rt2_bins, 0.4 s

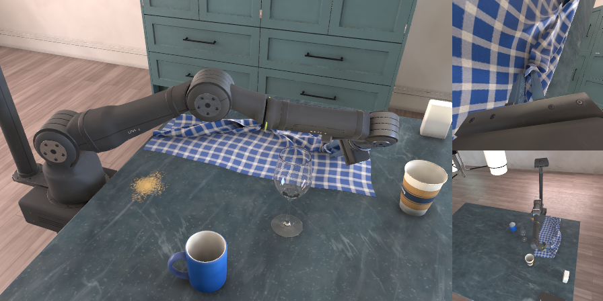R 685 303 23, -46 50 -73, -49 55 68, 16. Camera 722 -646 675, -29 76 -58, 94 35 -1

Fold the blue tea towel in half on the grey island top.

0 125 131 130 128 128 128 219
